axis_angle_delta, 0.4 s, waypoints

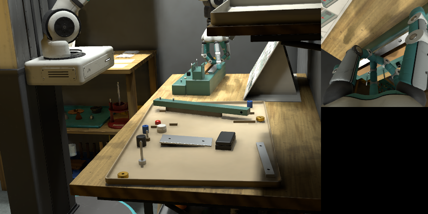R 542 349 82, 0 0 -100, -100 7 0, 0, tips 0 -6 132, 103 -33 137, 5 4 134, -6 4 133, -102 -33 138. Base. Camera 764 -1410 438, -24 93 -29, 97 24 -6

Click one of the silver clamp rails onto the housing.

position: 0.0 0.0 -1.4; gripper: 0.1; thumb: 0.0 1.4 -1.3; index: -1.1 0.3 0.6; middle: -1.1 -1.2 -1.3; ring: 1.1 -1.0 -1.2; little: 1.1 0.3 0.6
base: 0.0 0.0 0.0
